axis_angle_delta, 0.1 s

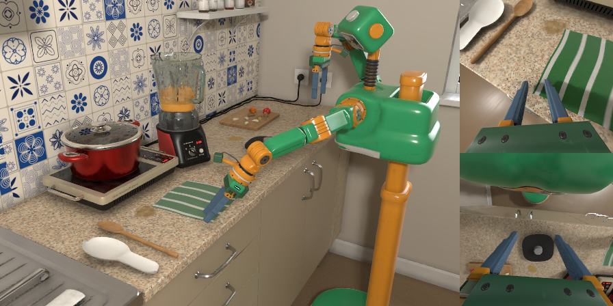R 228 23 248, 0 0 -100, 0 100 0, 80. L 299 663 24, 50 35 -79, 57 -82 0, 34. Camera -300 1556 640, 47 -80 -37, -86 -51 1

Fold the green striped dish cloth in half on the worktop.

right position: 0.0 0.0 0.0; rotation: 0.77 -0.63 -0.07 0.1
left position: 0.0 0.0 0.0; rotation: -0.38 0.69 -0.61 0.4; gripper: 3.1
